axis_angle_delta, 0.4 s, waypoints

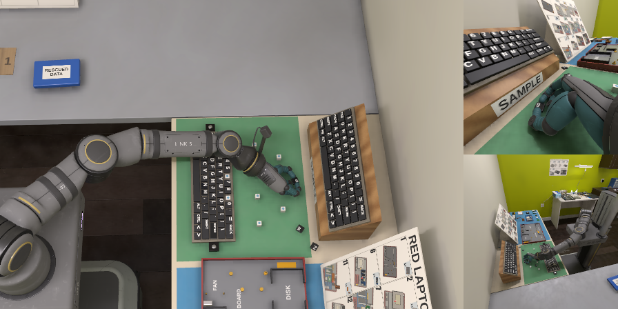R 692 221 0, 74 23 -63, 31 -95 1, 6, tips 15 25 90, 15 50 91, 5 37 60. Base. Camera 451 -389 1443, 5 43 -90, 100 -4 4

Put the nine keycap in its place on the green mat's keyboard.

position: 0.0 0.1 2.0; rotation: 0.93 -0.14 0.33 0.2; gripper: 0.0; thumb: 0.0 0.6 -0.2; index: 0.1 -0.5 -0.2; middle: 0.0 0.0 -0.4
